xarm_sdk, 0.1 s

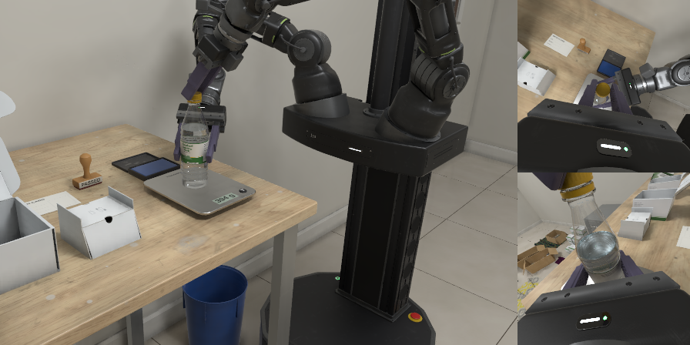R 582 -111 98, 71 55 -43, 61 -79 0, 61. L 569 -122 239, 12 -56 -82, -98 -22 0, 30. Camera 1304 722 535, -69 -61 -40, -67 74 4
right.set_servo_cartesian([582.0, -111.0, 97.6, 179.8, -64.4, 38.1])
right.set_gripper_position(468)
left.set_servo_cartesian([569.3, -121.5, 238.8, 179.9, -35.1, -77.4])
left.set_gripper_position(235)

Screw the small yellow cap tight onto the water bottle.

right.set_servo_cartesian([582.0, -111.2, 97.8, 179.7, -64.4, 37.8])
right.set_gripper_position(410)
left.set_servo_cartesian([569.0, -121.7, 238.9, 180.2, -35.3, -77.1])
left.set_gripper_position(143)
